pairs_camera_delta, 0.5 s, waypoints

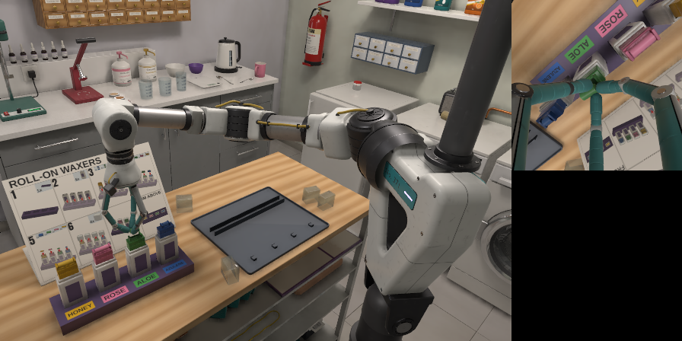R -326 150 961, -6 87 49, -85 -30 43, 6, tips 0 -13 199, 5 3 197, -9 4 198. Base. Camera 811, 6 -87 -49

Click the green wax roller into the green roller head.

position x=-1 y=+7 z=+3 rotation rx=+4.0 ry=+1.8 rz=-4.8 grip=-6 thumb thumb_x=+0 thumb_y=+3 thumb_z=-1 index index_x=-1 index_y=+0 index_z=+0 middle middle_x=+4 middle_y=-4 middle_z=-2 | base forward=+0 left=-1 turn_left=+0.0
